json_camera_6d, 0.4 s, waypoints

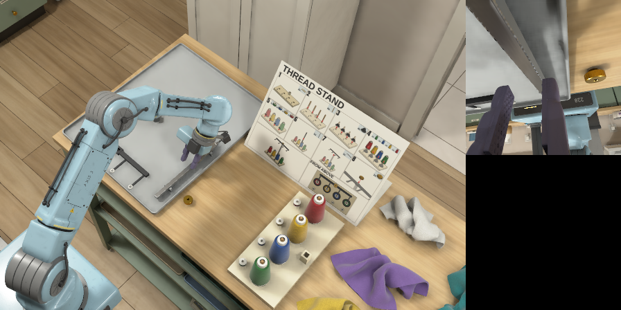R -118 26 1662, -36 77 52, 73 58 -35, 28. Base. Camera 1464, 2 -54 -84
{"arm": {"position": [-0.118, 0.026, 1.662], "rotation": [0.576, -0.259, 0.775, 0.735, 0.580, -0.352], "gripper": 0.028}, "base": [0.000, 0.000, 0.000]}

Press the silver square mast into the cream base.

{"arm": {"position": [-0.120, 0.037, 1.683], "rotation": [0.576, -0.261, 0.775, 0.735, 0.580, -0.351], "gripper": 0.026}, "base": [0.000, 0.000, 0.000]}
